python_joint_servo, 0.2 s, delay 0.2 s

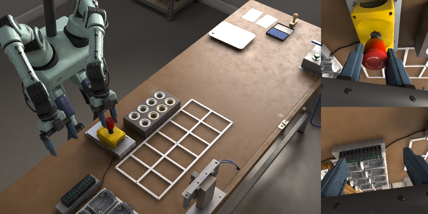R joints 36 22 16 78 -12 44 -23, 463 -441 927, 41 1 -91, -1 100 1, 93. L joints -44 66 -4 46 -30 57 33, 480 -222 880, 35 -11 -93, 31 95 0, 39. Torso joints 280. Camera 1344 -993 2140, -43 55 -71, 77 64 2
right.servo_j([0.632, 0.376, 0.284, 1.369, -0.215, 0.764, -0.406])
right.gripper.move(0.093)
left.servo_j([-0.761, 1.154, -0.064, 0.804, -0.523, 0.994, 0.580])
left.gripper.move(0.039)
torso.move(0.280)

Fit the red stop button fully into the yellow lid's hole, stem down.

right.servo_j([0.631, 0.369, 0.284, 1.365, -0.213, 0.774, -0.407])
left.servo_j([-0.759, 1.156, -0.063, 0.814, -0.527, 0.985, 0.585])
left.gripper.move(0.029)
torso.move(0.282)
